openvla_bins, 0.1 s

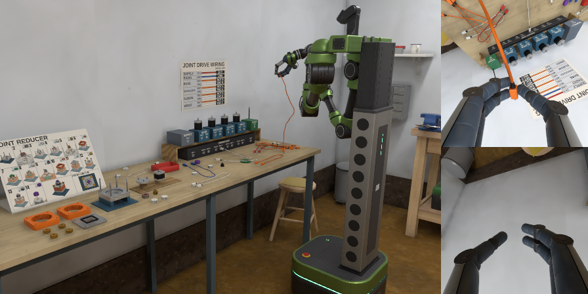R 690 -324 2838, -24 40 89, -87 33 -38, 23, tips 0 -20 145, 12 20 146, -12 20 146. L 352 -451 2408, -57 63 52, -79 -28 -54, 6, tips 0 12 145, 12 -12 146, -12 -12 147. Base. Camera 1443, 0 -97 -24

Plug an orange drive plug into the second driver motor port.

128 128 128 128 128 128 47 128 128 128 128 128 128 128 128 128 120 143 124 126 125 127 0 128 126 127 128 128 128 128 129 127 128 128 128
